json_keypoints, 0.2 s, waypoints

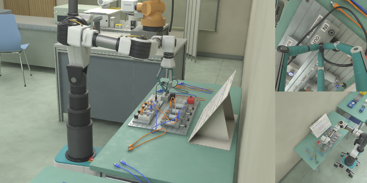R 524 90 81, 0 0 -100, 100 -2 0, 8, tips 0 -10 198, 10 5 199, -9 4 199. Base. Camera 688 -1800 787, -16 92 -36, 98 19 3
{"arm": {"points": [524.2, 90.1, 200.9, 509.8, 89.9, 80.9, 538.2, 89.4, 80.9], "thumb": [0.0, -10.4, 197.9], "index": [10.0, 5.4, 198.6], "middle": [-9.0, 4.5, 198.5]}, "base": [0.0, 0.0, 0.000]}

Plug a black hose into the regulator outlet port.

{"arm": {"points": [519.4, 87.6, 196.3, 512.9, 89.0, 76.1, 532.9, 88.6, 76.6], "thumb": [0.0, -0.4, 194.9], "index": [-5.5, -3.7, 192.5], "middle": [6.6, -3.6, 192.5]}, "base": [0.2, 0.2, 0.000]}
